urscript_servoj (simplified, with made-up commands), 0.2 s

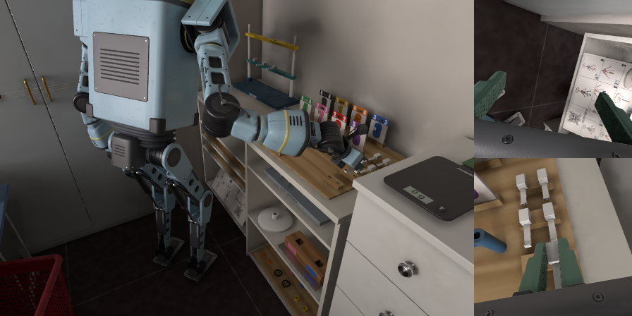R joints -45 25 66 88 92 -40 -40, 38 -771 848, 58 -40 -71, -56 -83 0, 15. L joints 1 26 -48 46 -137 -21 -115, 132 298 441, 55 -22 -80, 66 -48 58, 110. Torso joints 474. Base. Camera -882 -819 1435, 74 39 -55, 45 -89 -3
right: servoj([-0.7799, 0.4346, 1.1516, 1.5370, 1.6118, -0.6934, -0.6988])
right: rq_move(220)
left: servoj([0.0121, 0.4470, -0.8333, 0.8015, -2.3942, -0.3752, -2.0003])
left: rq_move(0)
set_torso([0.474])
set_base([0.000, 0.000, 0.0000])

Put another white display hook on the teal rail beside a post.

right: servoj([-0.7915, 0.4282, 1.1496, 1.5663, 1.5962, -0.6853, -0.6690])
right: rq_move(255)
left: servoj([0.0128, 0.4470, -0.8345, 0.8005, -2.3945, -0.3759, -1.9989])
set_base([0.000, 0.000, 0.0001])
